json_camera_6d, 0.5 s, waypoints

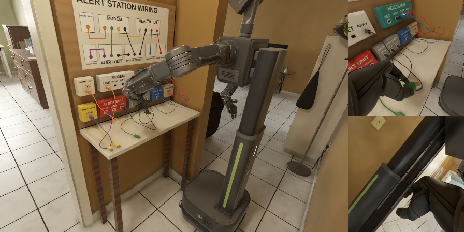R 415 7 1255, 4 99 -14, 6 -14 -99, 17, tips 13 19 105, 12 60 106, 5 37 63, -8 34 55, -18 33 50. L -143 -23 981, 38 81 45, 27 36 -89, 5, tips 13 -27 105, 13 -50 105, 5 -38 52, -9 -36 47, -18 -35 43. Base. Camera 1386, 7 -90 -44
{"right": {"position": [0.415, 0.007, 1.255], "rotation": [0.998, -0.032, 0.063, 0.058, -0.140, -0.988], "gripper": 0.017, "thumb": [0.013, 0.019, 0.105], "index": [0.012, 0.060, 0.106], "middle": [0.005, 0.037, 0.063], "ring": [-0.008, 0.034, 0.055], "little": [-0.018, 0.033, 0.050]}, "left": {"position": [-0.143, -0.023, 0.981], "rotation": [0.885, -0.457, 0.086, 0.274, 0.362, -0.891], "gripper": 0.005, "thumb": [0.013, -0.027, 0.105], "index": [0.013, -0.050, 0.105], "middle": [0.005, -0.038, 0.052], "ring": [-0.009, -0.036, 0.047], "little": [-0.018, -0.035, 0.043]}, "base": [0.000, 0.000, 0.000]}

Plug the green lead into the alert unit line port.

{"right": {"position": [0.416, 0.007, 1.255], "rotation": [0.998, -0.030, 0.064, 0.059, -0.142, -0.988], "gripper": 0.017, "thumb": [0.013, 0.019, 0.105], "index": [0.012, 0.060, 0.106], "middle": [0.005, 0.036, 0.062], "ring": [-0.008, 0.034, 0.055], "little": [-0.018, 0.033, 0.050]}, "left": {"position": [-0.155, -0.051, 0.948], "rotation": [0.435, -0.751, 0.497, 0.816, 0.095, -0.570], "gripper": 0.000, "thumb": [0.015, -0.044, 0.099], "index": [0.016, -0.033, 0.099], "middle": [0.005, -0.038, 0.052], "ring": [-0.009, -0.036, 0.047], "little": [-0.018, -0.035, 0.043]}, "base": [0.000, 0.000, 0.000]}
